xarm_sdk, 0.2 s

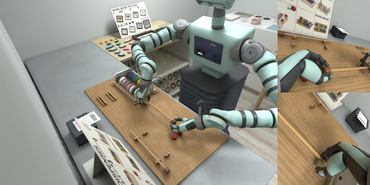R 524 -64 32, -34 0 -94, 94 0 -34, 19, tips 13 23 104, 20 54 106, 5 55 105. L 527 156 51, -12 -88 -47, -96 -1 26, 15, tips 13 -26 104, 20 -53 105, 5 -54 105. Base. Camera 985 545 704, -44 -65 -62, -80 60 -6
right.set_servo_cartesian([523.6, -64.4, 31.7, -160.1, 0.1, 89.9])
right.set_gripper_position(200)
right.move_thumb(12.9, 22.8, 104.2)
right.move_index(19.6, 53.8, 105.6)
right.move_middle(5.4, 54.9, 105.2)
left.set_servo_cartesian([526.8, 156.5, 51.4, 150.6, -57.4, -63.8])
left.set_gripper_position(158)
left.move_thumb(12.8, -25.7, 104.1)
left.move_index(20.4, -53.1, 104.7)
left.move_middle(4.5, -53.5, 104.8)
base.move(0.0, 0.0, 0.0)

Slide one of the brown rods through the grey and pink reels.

right.set_servo_cartesian([523.8, -64.5, 31.5, -160.0, 0.1, 89.9])
right.set_gripper_position(152)
right.move_thumb(12.9, 25.4, 104.2)
right.move_index(19.6, 51.4, 105.6)
right.move_middle(5.3, 53.4, 105.2)
left.set_servo_cartesian([527.0, 156.5, 51.3, 150.6, -57.4, -63.8])
left.set_gripper_position(0)
left.move_thumb(14.3, -40.5, 99.1)
left.move_index(19.0, -46.2, 102.8)
left.move_middle(4.5, -46.4, 102.0)
base.move(0.0, 0.1, 0.0)
